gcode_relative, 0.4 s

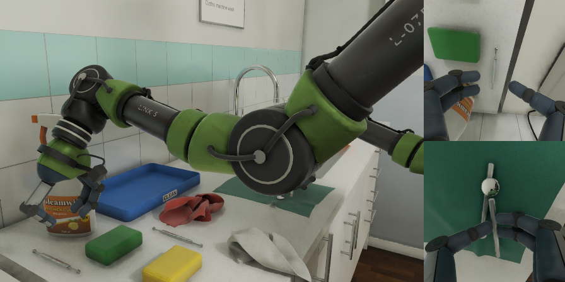R 484 -290 22, 4 2 -100, -96 -29 -4, 4, tips 0 -11 128, 12 10 130, -12 10 130. L 700 280 101, 14 0 -99, -5 100 -1, 40, tips 0 29 129, 12 -28 131, -12 -28 131. Base. Camera 184 599 381, 53 -81 -24, -84 -55 1

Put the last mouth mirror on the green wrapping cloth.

T1 G91 G1 X4.6 Y-21.6 Z-2.0 A-0.1 B0.3 C-8.6 S0.0
